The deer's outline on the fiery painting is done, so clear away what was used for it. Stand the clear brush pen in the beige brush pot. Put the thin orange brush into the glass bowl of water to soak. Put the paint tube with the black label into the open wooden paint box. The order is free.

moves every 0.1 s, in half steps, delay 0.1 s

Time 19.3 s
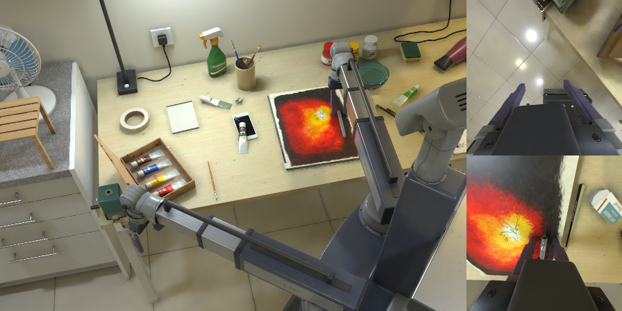C551 R579861591502594465600500506034e581803588 L409865462500600500549500587080e431803450

hold
hold
hold
hold
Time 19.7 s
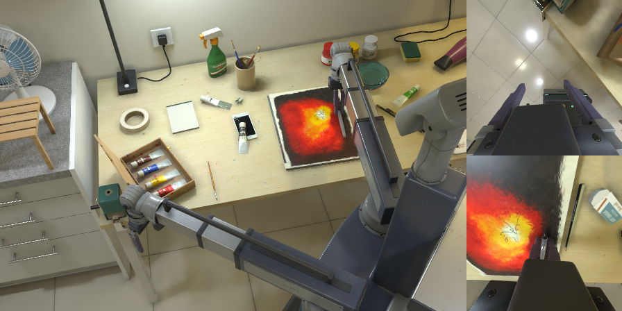C551 R579861591502594465600500506011e581803588 L409865462500600500549500587080e431803450

R500498498500500500497
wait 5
R500494500 L500496498
R498484500e500486500 L500486498e500486500
R498470500e500472500 L500470500e500472500
R500454498e500460502 L500454500e500460500
R500440498e499452506 L500440500e500452500
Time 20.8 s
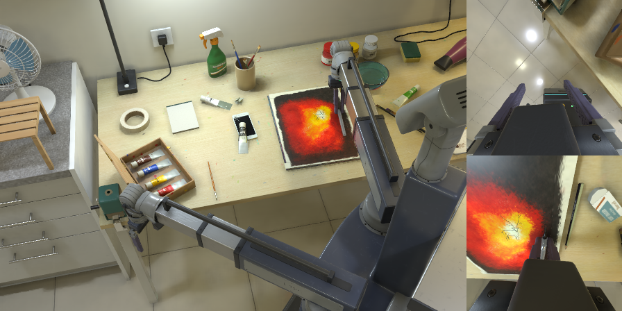C551 R579859591502594465600500506011e580800588 L409863462500600500549500587080e431800450

R500434498e499450508 L500434498e500450500
R500434500e499450508 L498434498e500450500
R500438500e500450502 L498438498e500450500
R500440500e500450500 L500436500e500450500
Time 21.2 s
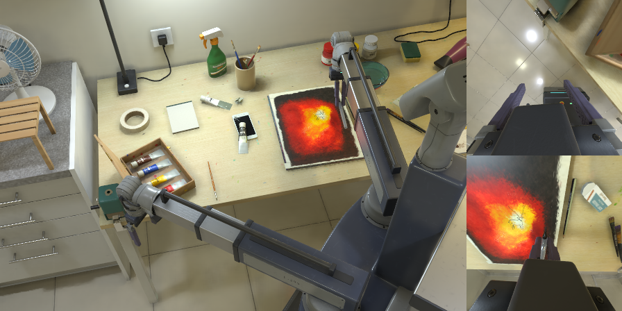C551 R579849591502593463600500506011e580790589 L409853462499600500549500587080e431790450

R500438498e500450500 L500436500e500450500
R500438498e500450502 L500436500e500450500
R500438498e500452502 L500436498e500452500
R500442500e500452498 L500440498e500452500
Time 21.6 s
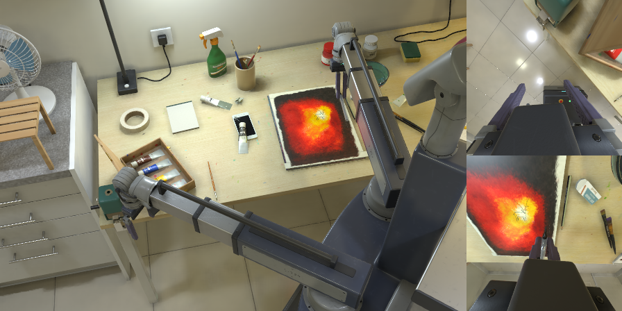C551 R579839591502593463600500506011e580780589 L408843462500600500549500587080e431780450

R500450500e501450492 L500448498e500450500
R500466498e501466492 L500464500e500466500
hold
hold
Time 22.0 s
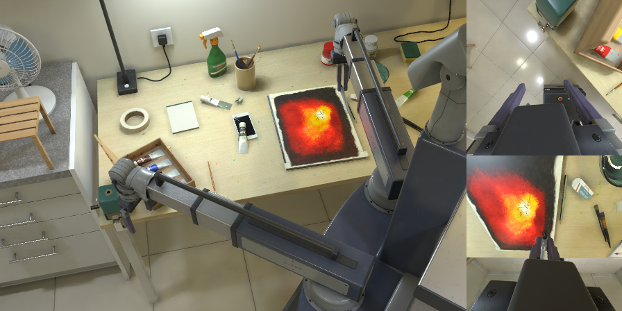C551 R579830591502594465600500506011e581771588 L409834462500600500549500587080e431771450

hold
hold
hold
R490498519503504492500
R479500542504506482500
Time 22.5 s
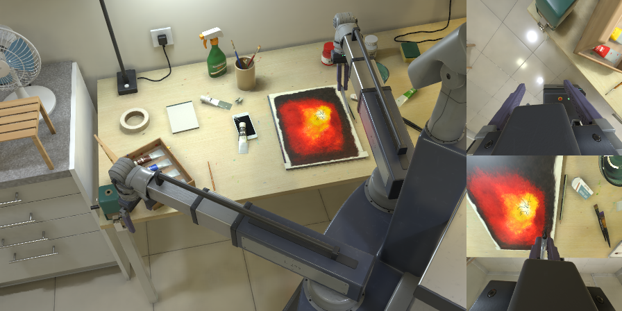C551 R579830591502594465600500506011e581771588 L409834462500600500549500587080e431771450

R464498568509512471500
R453496581512514463500
R442494590519518458500
R435488593523518456500
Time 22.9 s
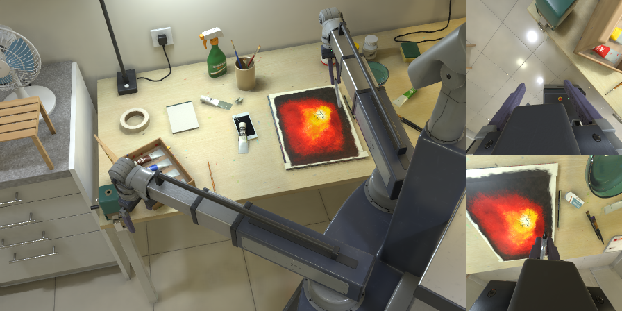C551 R574830602516594469599483498011e568771597 L409834462500600500549500587080e431771450

R427484590527520457500
R422480586533520457500
R417474577537520460500
R413468571541518460500
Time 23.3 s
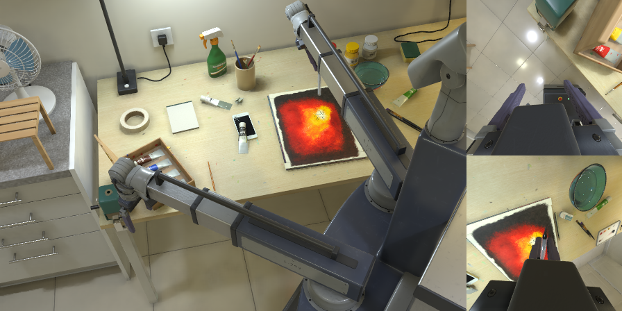C551 R560828620540590481588457480011e543771608 L409834462500600500549500587080e431771450

R408464562544518463500
R405460554548516467500
R402456545552514472500 L500498498
R399452539553512474500
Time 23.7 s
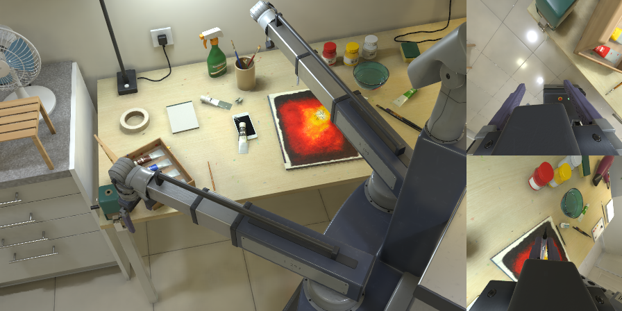C551 R542822633560580500572446456011e516771611 L408834462500600500549500587080e431771450

R396450528555510478500
R395446520554508482500
R394444512554504484500
R393442506556504488500
